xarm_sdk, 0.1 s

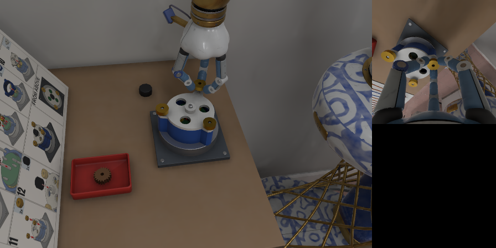R 435 -95 108, -1 -1 -100, -99 -17 1, 20, tips 0 -19 146, 15 8 146, -16 8 146. Base. Camera 568 404 565, -14 -64 -75, -99 16 5
arm.set_servo_cartesian([435.3, -94.7, 107.8, 179.5, -0.6, -80.5])
arm.set_gripper_position(118)
arm.move_thumb(0.0, -19.1, 146.0)
arm.move_index(14.5, 7.8, 145.9)
arm.move_middle(-15.9, 8.2, 146.2)
base.move(0.0, 0.0, 0.0)

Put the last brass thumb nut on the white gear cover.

arm.set_servo_cartesian([435.3, -94.8, 103.6, 179.5, -0.6, -80.5])
arm.set_gripper_position(28)
arm.move_thumb(0.0, -8.9, 141.7)
arm.move_index(2.6, 0.3, 139.3)
arm.move_middle(-3.6, 0.8, 140.1)
base.move(0.1, -0.1, 0.0)
